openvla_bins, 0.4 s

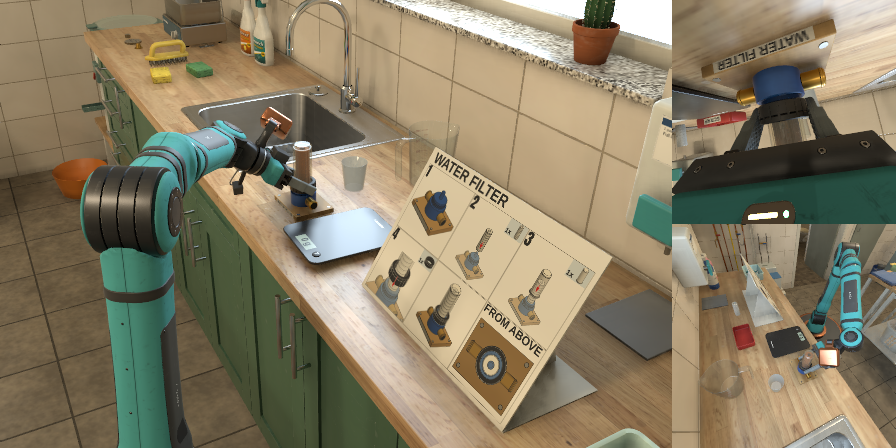R -71 -94 1588, 76 34 55, -37 -47 80, 58. Base. Camera 771, 0 -87 -50

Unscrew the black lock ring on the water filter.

128 128 128 127 83 102 110 128 128 128
